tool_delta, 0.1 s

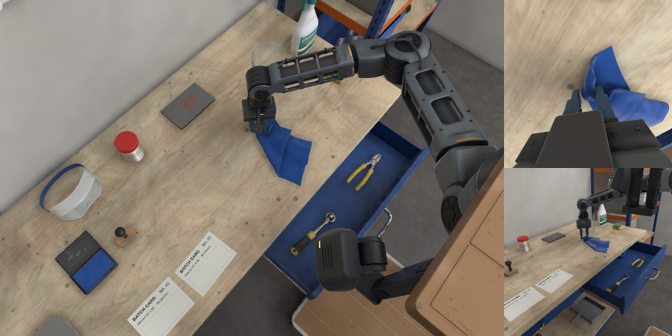R 31 991 585, 0 100 1, 99 -1 14, 30. Camera 1179, 1 91 40, 100 -1 0

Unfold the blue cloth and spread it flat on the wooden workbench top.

R499501482
